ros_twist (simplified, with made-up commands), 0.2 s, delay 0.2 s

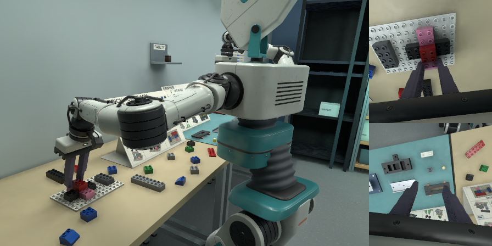R 430 -261 292, 0 0 -100, 0 100 0, 57. L 321 567 45, 28 10 -95, -33 95 0, 30. Base. Camera -449 770 438, 73 -63 -25, -64 -76 4

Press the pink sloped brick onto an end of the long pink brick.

right_twist: {linear: {x: 0.000, y: 0.000, z: 0.000}, angular: {x: 0.00, y: 0.00, z: 0.00}}
right_gripper: {position: 0.057}
left_twist: {linear: {x: 0.001, y: 0.000, z: 0.002}, angular: {x: 0.00, y: 0.00, z: 0.00}}
left_gripper: {position: 0.043}
cmd_vel: {linear: {x: 0.000, y: 0.000}, angular: {z: 0.00}}
